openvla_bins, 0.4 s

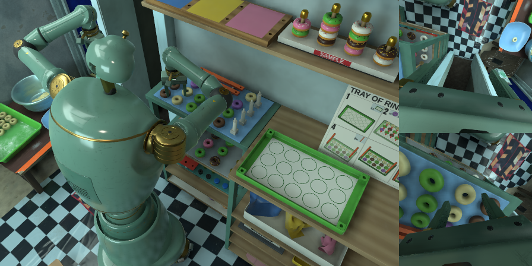R -107 -183 1508, 3 64 77, -100 5 0, 68. L -472 -365 1535, 4 64 77, -82 -42 38, 110. Base. Camera 1105, -3 -64 -77

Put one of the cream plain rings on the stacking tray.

128 146 148 129 128 128 157 128 128 128 128 128 128 255 128 128 128
